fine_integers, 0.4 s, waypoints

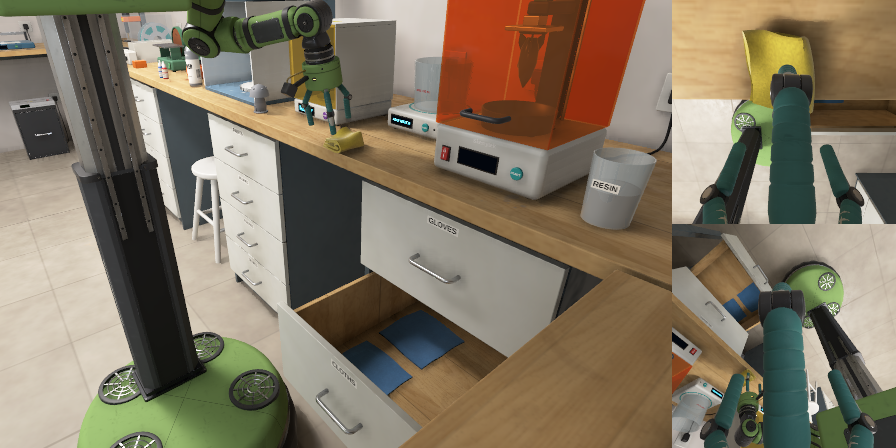R 410 52 1271, 0 0 -100, 0 -100 0, 102. L 99 437 928, -1 19 -98, 88 46 8, 90. Camera 900 -176 1196, -70 54 -47, 62 78 -1
41007,5154,127128,-31409,-19,-3,10194,9932,43661,92833,-15614,-25946,-2380,9035

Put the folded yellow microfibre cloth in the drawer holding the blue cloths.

41009,5148,127136,-31411,-17,-4,10200,8814,43489,85862,-13868,-24991,-5684,9036
